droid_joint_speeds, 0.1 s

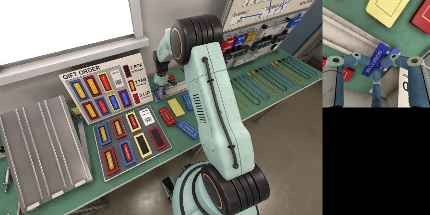R joints 9 41 88 2 43 -100, 540 -94 865, 0 0 -100, 2 100 0, 22, tips 0 -22 133, 15 10 131, -15 10 131. Torso joints 278. Base. Head -28 56. Camera 35 176 1516, 49 -26 -83, -47 -88 0

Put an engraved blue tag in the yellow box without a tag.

[-0.05, -0.28, 0.45, -0.01, -0.17, 0.05, 0.95, 0.000, 0.000, 0.000, 0.000, 0.000, 0.000, 0.000, 0.000, 0.000, 0.000, 0.000, 0.000, 0.00, 0.00, 0.00]
